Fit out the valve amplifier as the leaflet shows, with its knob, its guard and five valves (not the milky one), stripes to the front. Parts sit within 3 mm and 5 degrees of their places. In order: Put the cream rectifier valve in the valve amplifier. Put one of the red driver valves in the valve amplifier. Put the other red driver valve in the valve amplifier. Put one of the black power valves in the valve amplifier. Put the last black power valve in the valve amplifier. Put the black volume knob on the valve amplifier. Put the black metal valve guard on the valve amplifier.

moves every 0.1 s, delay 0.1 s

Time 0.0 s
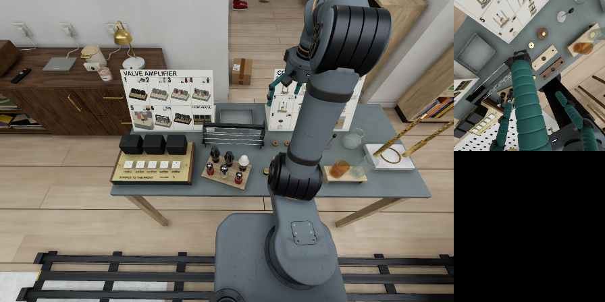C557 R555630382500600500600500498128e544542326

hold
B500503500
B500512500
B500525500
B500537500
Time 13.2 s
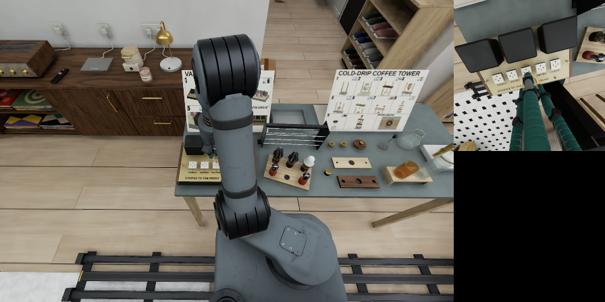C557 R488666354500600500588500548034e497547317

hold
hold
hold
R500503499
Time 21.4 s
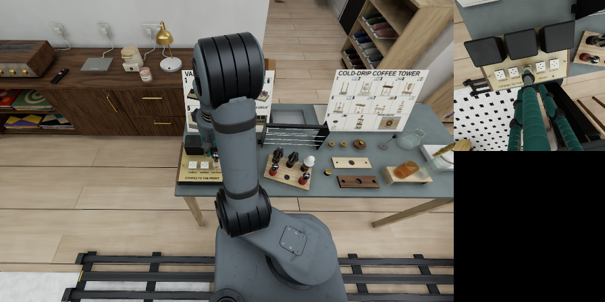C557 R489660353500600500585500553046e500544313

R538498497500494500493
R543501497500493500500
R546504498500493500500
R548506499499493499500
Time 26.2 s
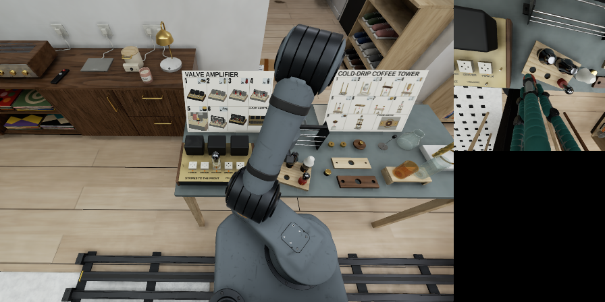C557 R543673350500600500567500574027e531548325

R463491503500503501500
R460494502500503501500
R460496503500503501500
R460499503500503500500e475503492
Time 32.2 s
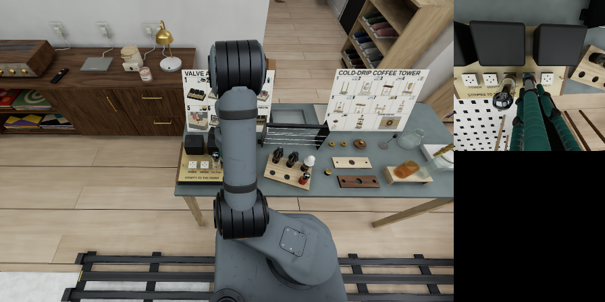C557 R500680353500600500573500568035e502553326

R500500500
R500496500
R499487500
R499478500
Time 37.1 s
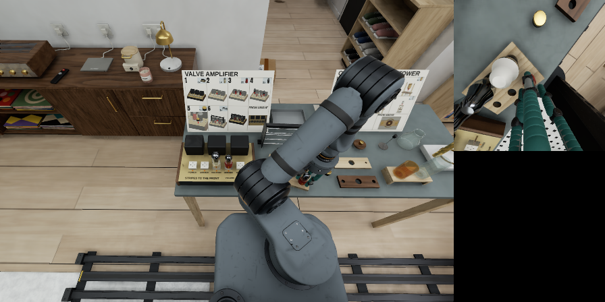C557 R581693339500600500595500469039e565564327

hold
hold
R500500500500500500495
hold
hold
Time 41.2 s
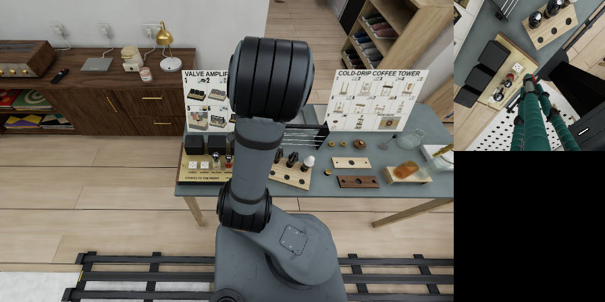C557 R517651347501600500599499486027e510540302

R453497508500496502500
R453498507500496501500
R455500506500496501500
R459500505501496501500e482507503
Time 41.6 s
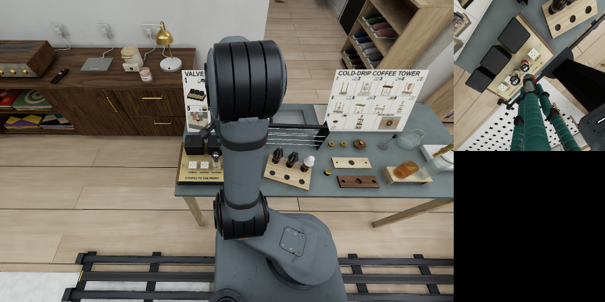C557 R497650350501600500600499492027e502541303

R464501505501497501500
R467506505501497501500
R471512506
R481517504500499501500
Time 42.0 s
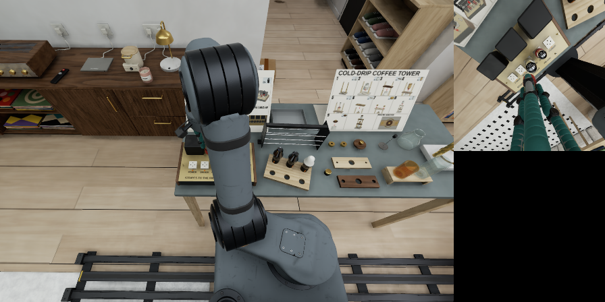C557 R480651353501600500600499497027e495544306

R491520501
R497523501
R499526501
R499525500
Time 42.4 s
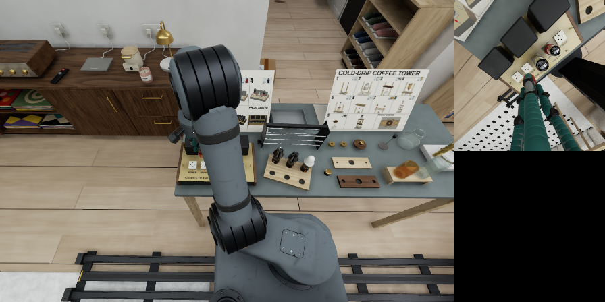C557 R474659354500600500600500498027e490548311

R500521500
R501519500
R501518500
R500515501
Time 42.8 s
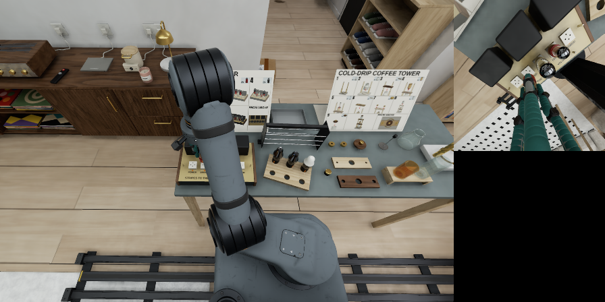C557 R474670354500600500600500498027e488552316

R499512501
R499509500
R500506500
R500503500
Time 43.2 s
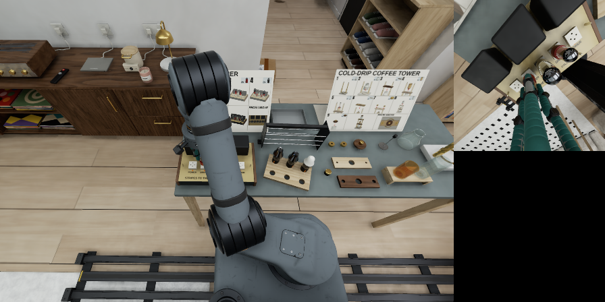C557 R474675354500600500600500498027e487555320

hold
hold
hold
R501500499500499500500
R501501499500498500500
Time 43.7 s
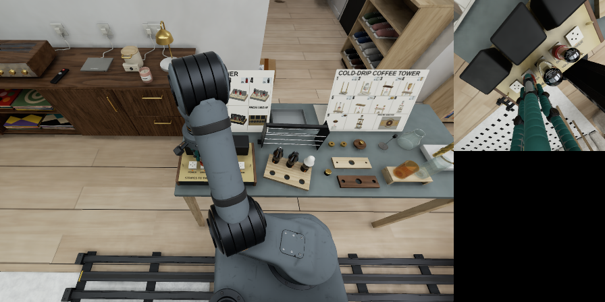C557 R474676354500600500600500498027e487556320

R501503500500498500500
R501504500
R501504500
R501504500
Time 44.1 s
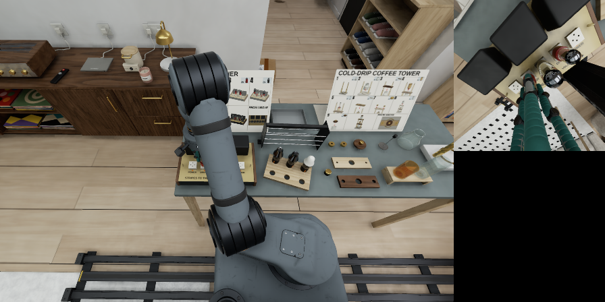C557 R474677354500600500600500500027e487556321

R501503499
R501504499
R500504499
hold
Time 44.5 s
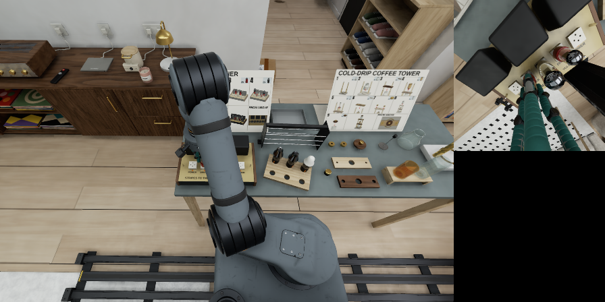C557 R474679354499600501600501501027e487557321

R500502499
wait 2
R500503499
R500504499
R500505499
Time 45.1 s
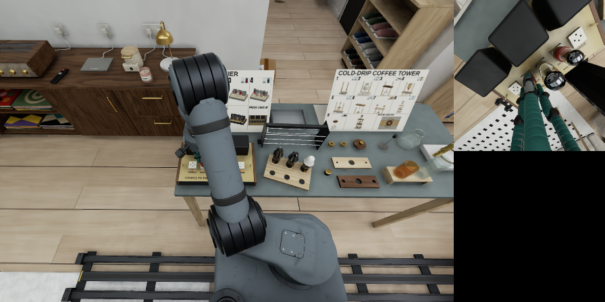C557 R474679354499600501600501500027e486557321

R500507499
R500508499
R500508499
R500508499
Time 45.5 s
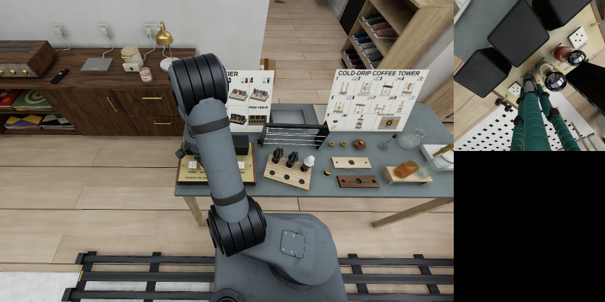C557 R474680354499600501600501501027e486558322

R500507499
R500508499
R500509499
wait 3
R500508499
R500506499
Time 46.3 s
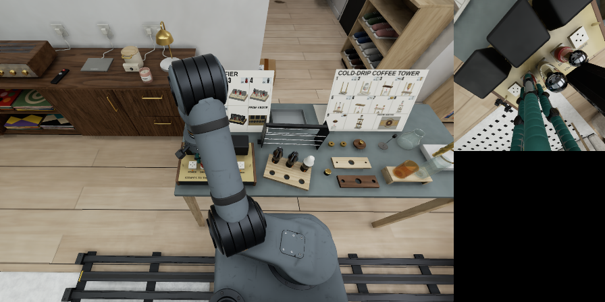C557 R474681354500600501600500501027e485558323

R500503499
R500500499
R500499499
R500498499
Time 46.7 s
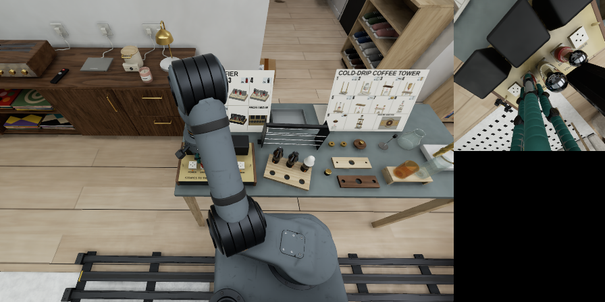C557 R474680354500600501600500500027e486558322

hold
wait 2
R500498499500500500515
R500498499500500500504
R500499499499500500512
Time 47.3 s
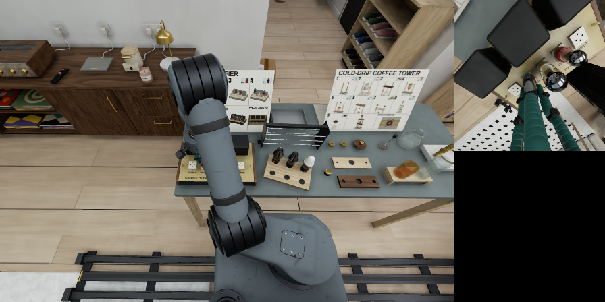C557 R474680353500600501600500500030e486558322

hold
R500501501500500500500
hold
R500497499
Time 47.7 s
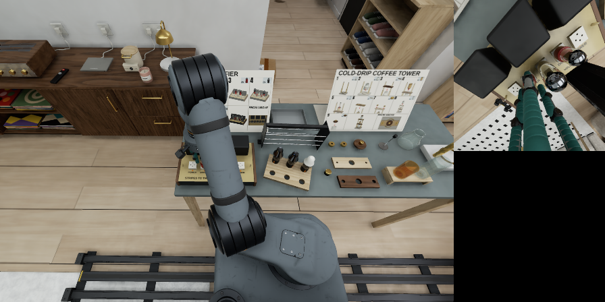C557 R474680353500600500600500500040e486558322

R500492500
R500484500
R500476500
R501471500500500500505
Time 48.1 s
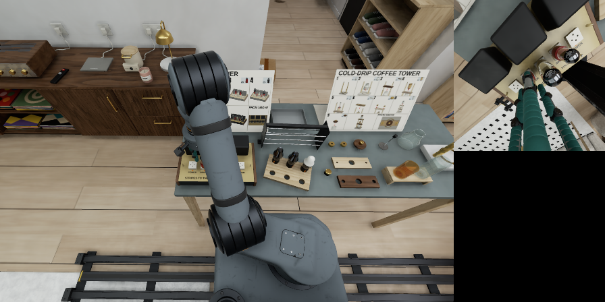C557 R474675353500600500600500500040e487555320

R501469500
R501472500
R500478500499500500497
R500486500
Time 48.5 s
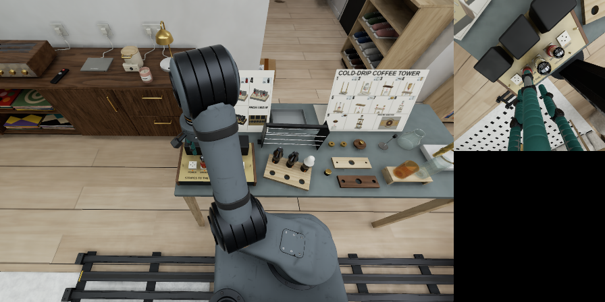C557 R475662353500600501600500500045e490549313

R500494501
R500498501
hold
hold
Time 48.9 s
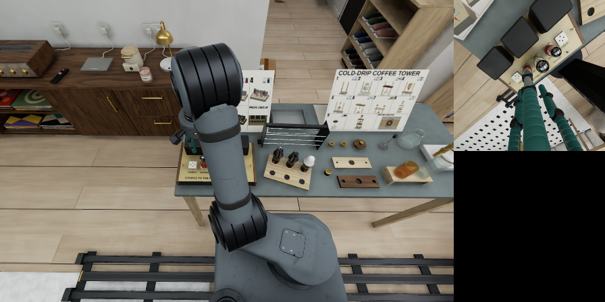C557 R475659353500600500600500500042e491547311

hold
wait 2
R510499500e503500496
R522498501500502500506
R533496502500504500500
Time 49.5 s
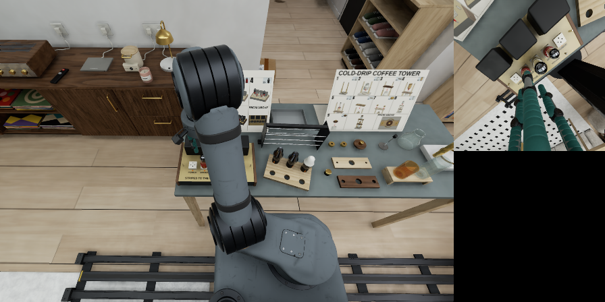C557 R478659353500600500600500500042e492548310

R541496505500504500507
R545499506500504500500
R546501507500504499500
R547501507500505499500
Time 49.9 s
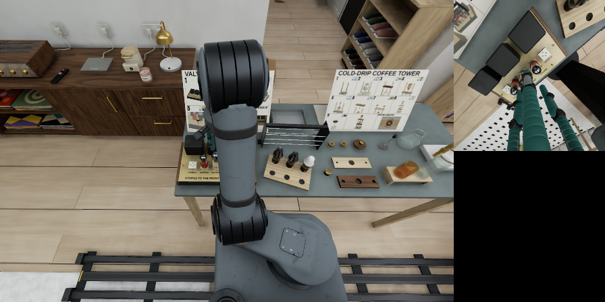C557 R496658355499600500600501494050e500545311

R548502507500506499503
R547503508500505499500
R546503508499505499500
R546503509500505500500
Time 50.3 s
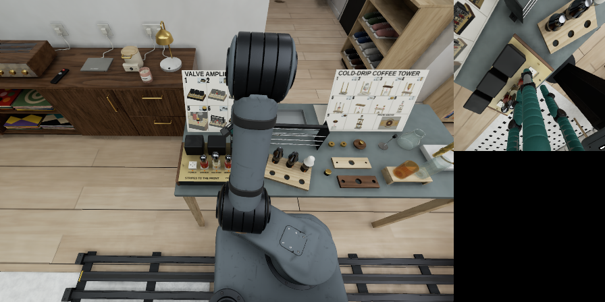C557 R516659359500600500599500486052e510545315

R546504509500505500500
R542506509500505499500
R538507509500504499505
R533508507500503499500
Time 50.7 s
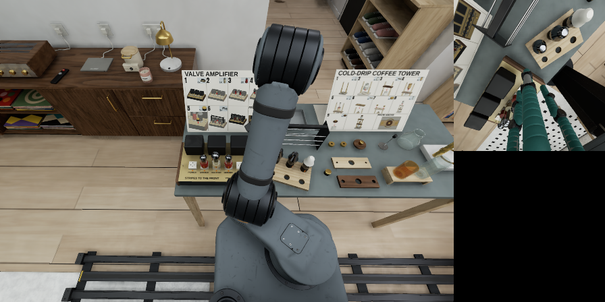C557 R536661363499600500598501479053e521546322

R531509505500503499500
R529511504
R528513504501502500497
R523516503501502500500
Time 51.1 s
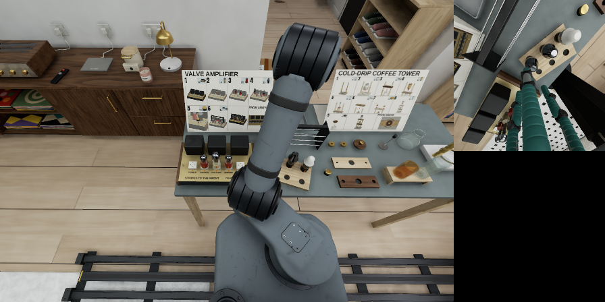C557 R549666365500600500597500475057e530549328

R516518502
R508518501e508512509
R503518501
R501518500
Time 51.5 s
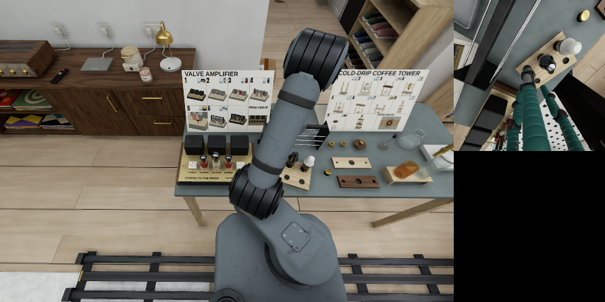C557 R556674365499600500597501474054e537553333

R501519499
R500519500
R499519500
R499518500
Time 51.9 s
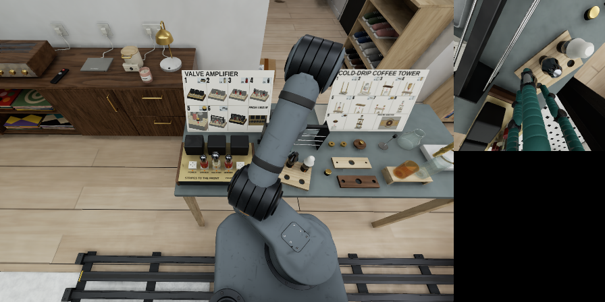C557 R556682366500600500597500474054e539558337

R500516500
R500512500
R500508500
R500504500
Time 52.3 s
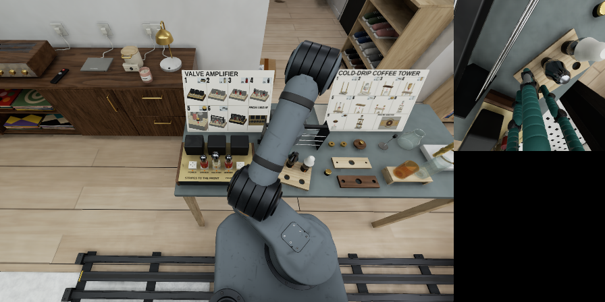C557 R556689365500600500597500474054e541563340

hold
R500500500
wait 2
R499500500500501500495
hold
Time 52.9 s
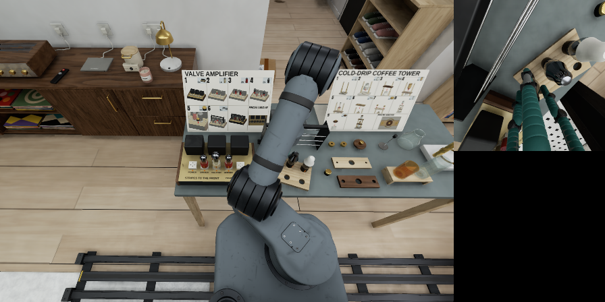C557 R556689366500600500596500474054e542564341

hold
hold
R500500500500500500490
hold
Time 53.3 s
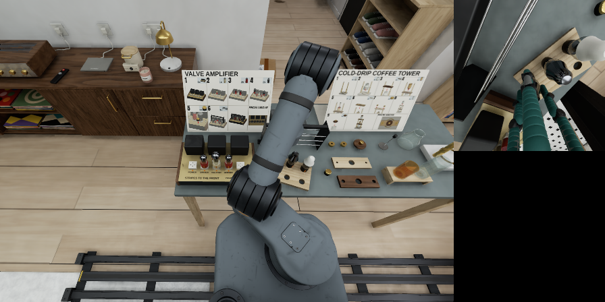C557 R556689366500600500596500473048e541564341

hold
hold
R500500500500500500493
R500500501
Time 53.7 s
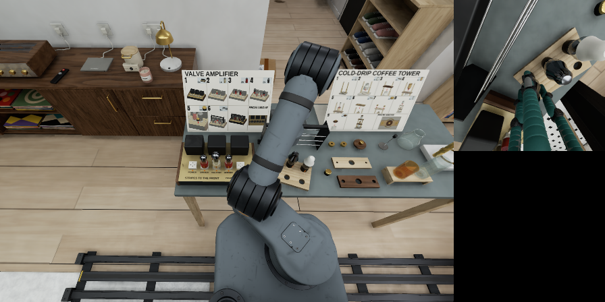C557 R555689366500600500596500473042e541564341

hold
hold
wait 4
R500498500
R500495500
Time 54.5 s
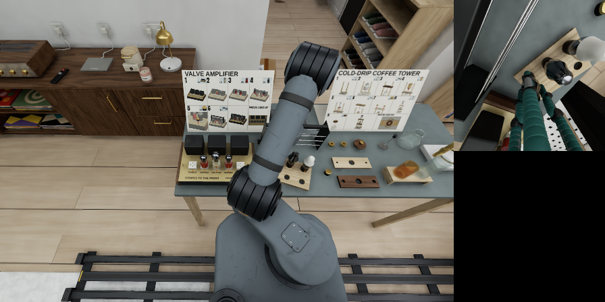C557 R555689366500600500596500473041e541564341

R500489500
R500484500
R500479499
R499474500499499500500
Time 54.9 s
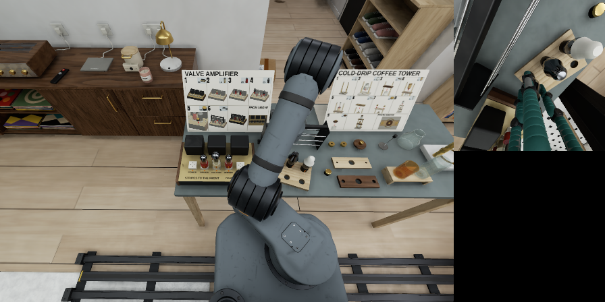C557 R556684366500600501596500473041e540560339

R494465500499498500500
R488459499500498500500
R482460497500497500500
R478465496499495500500
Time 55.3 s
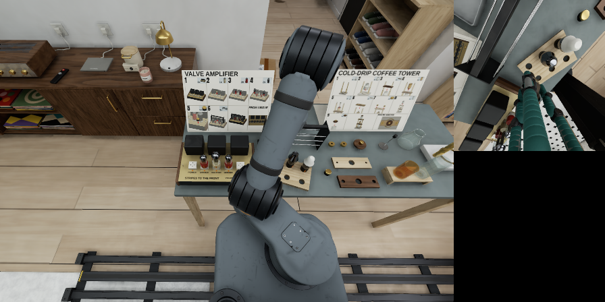C557 R552668365500600501597500476041e534551331

R473471496499494500500
R469476495499494501500
R463479494499493501500
R459480493500492500500
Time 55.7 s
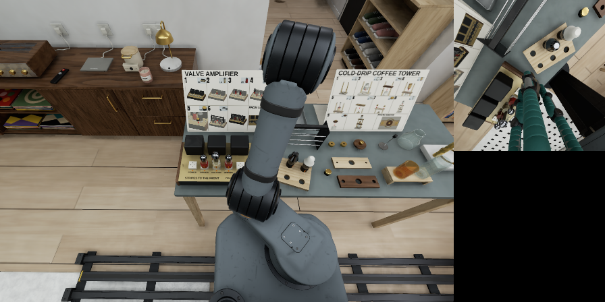C557 R540655363500600500599500484041e525545321

R456483492500492500500
R454486492499491501500
R454489492499491501500
R454491493500491501500
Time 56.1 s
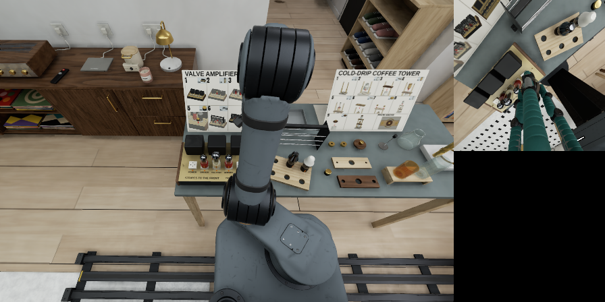C557 R520648360500600500600500498041e514542312

R454493493500490500500
R455495493500490500500e479502490
R455496493500490501500
R455497493500489501500
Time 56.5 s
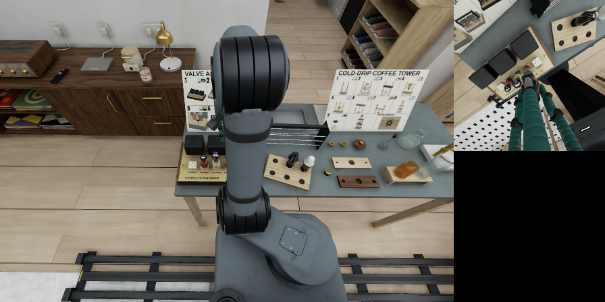C557 R500645357501600500599499513041e505542307

R456498494500489501500
R457499495500490501500
R461500496500492501500
R465502497500493501500
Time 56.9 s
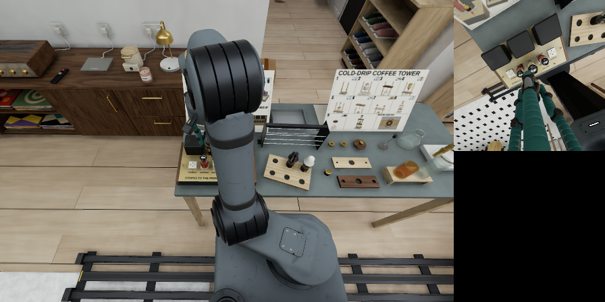C557 R480644355500600500596500528041e497543305

R467505499500494501500
R468508499501495501500
R474511499501496501500
R481512499500497500500
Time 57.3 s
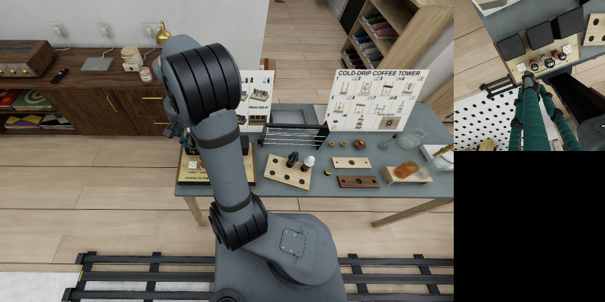C557 R466647354500600500593500536041e490545307

R489515499
R495519500501499501500
R498523500
R500524500
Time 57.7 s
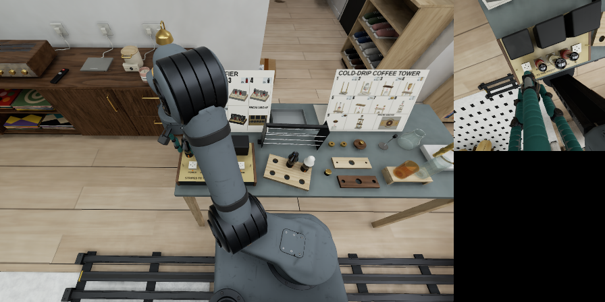C557 R461655354500600500592500538041e485548310

R500523501500500500500
R500520500
R501518500
R501517500
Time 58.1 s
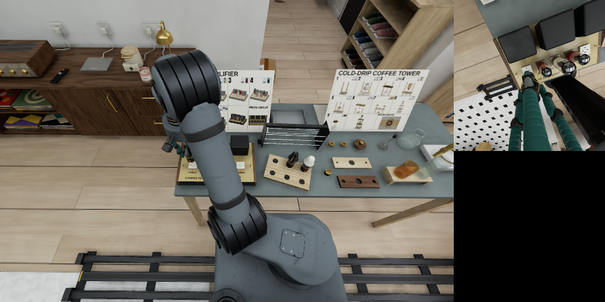C557 R461665354500600500592500539041e483552314

R501515500
R501512500
R500508500
R500505500
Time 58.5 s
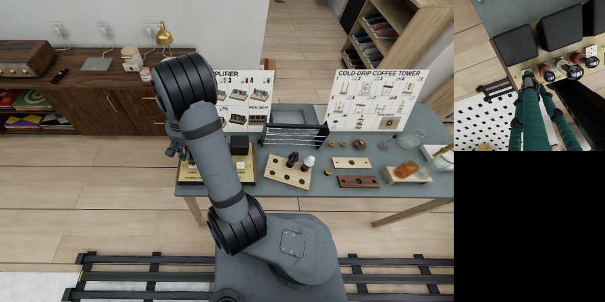C557 R462671354500600500592500539041e481555317

R500502500
hold
R500500500
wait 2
R499500500
R499501500500499500500
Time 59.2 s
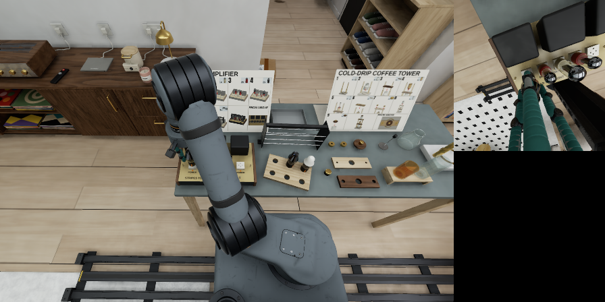C557 R462672354500600500592500539041e481555318

R499501500
R499502500
R499503500
R499504499
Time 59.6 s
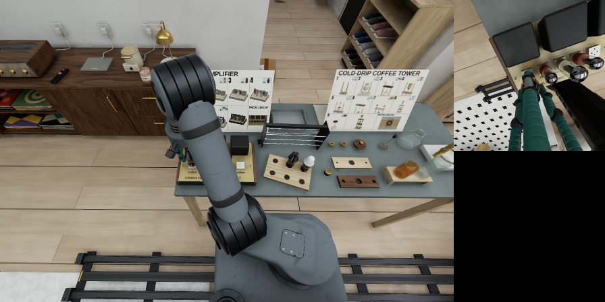C557 R461673354500600500592500539041e480556318

R500504499
R500504499
R500504499
R500504499
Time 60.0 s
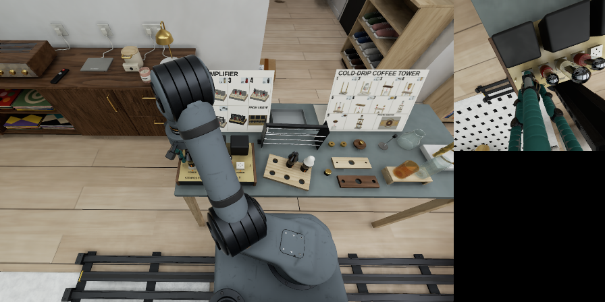C557 R461674354500600501592500539041e480557319

hold
R499503500
hold
hold
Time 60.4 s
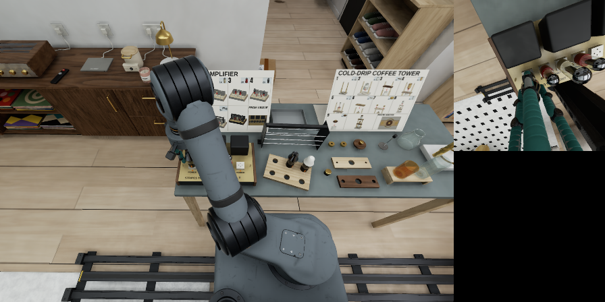C557 R461675354500600501592500539041e479557319

R500503499
R500504499
R500506500
R499507500
R500508500
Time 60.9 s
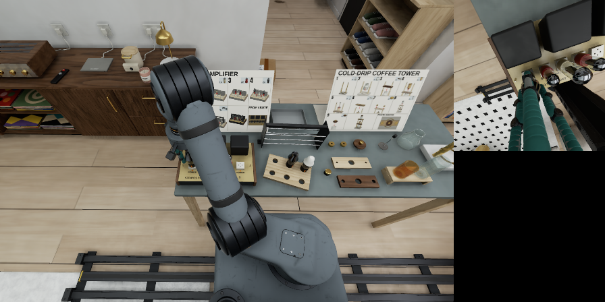C557 R461675354500600501592500539041e479557319

R500509499e498506501
R500508499
R500509499
hold
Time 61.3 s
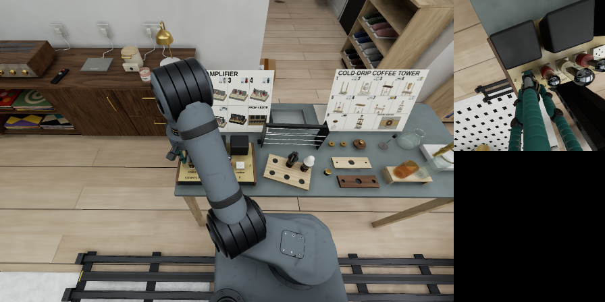C557 R461676354500600501592500539041e479558320

R500510499
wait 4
R500508500
R500506500
R500504500
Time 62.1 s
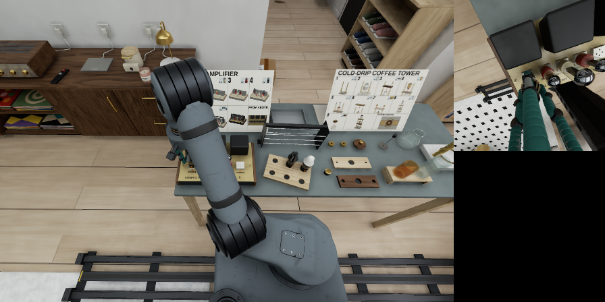C557 R461676354500600500592500539041e479558320

R500502499
R500500499
R500499499
hold
